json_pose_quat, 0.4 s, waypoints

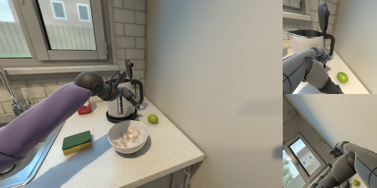R 356 -105 332, -4 99 15, 95 -1 30, 83, tips 17 -11 104, 26 92 107, 7 92 107. L 581 244 156, 46 -58 -67, -76 -65 3, 83, tips 17 11 104, 26 -92 107, 7 -92 107. Head 26 20. Camera 224 40 340, 84 41 -35, 43 -90 0
{"right": {"position": [0.356, -0.105, 0.332], "rotation": [0.457, -0.376, -0.535, -0.603], "gripper": 0.083, "thumb": [0.017, -0.011, 0.104], "index": [0.026, 0.092, 0.107], "middle": [0.007, 0.092, 0.107]}, "left": {"position": [0.581, 0.244, 0.156], "rotation": [0.183, 0.833, -0.378, 0.360], "gripper": 0.083, "thumb": [0.017, 0.011, 0.104], "index": [0.026, -0.092, 0.107], "middle": [0.007, -0.092, 0.107]}, "head": [0.449, 0.354]}

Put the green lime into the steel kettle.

{"right": {"position": [0.356, -0.106, 0.332], "rotation": [0.457, -0.375, -0.535, -0.603]}, "left": {"position": [0.648, 0.236, 0.096], "rotation": [0.143, 0.836, -0.466, 0.251]}}
